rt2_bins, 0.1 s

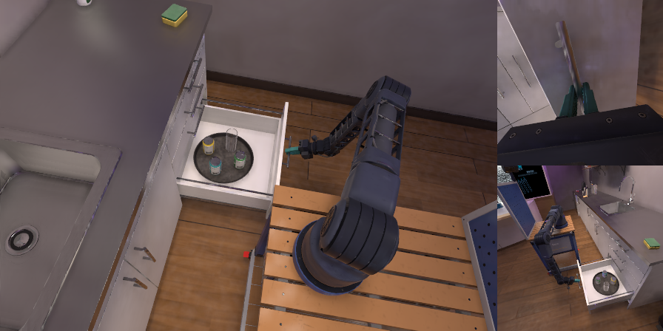R 210 -730 200, 87 0 -50, -50 0 -87, 12. Camera 402 158 1469, 0 -51 -86, -98 -15 9

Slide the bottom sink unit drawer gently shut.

0 130 128 128 128 128 128 255
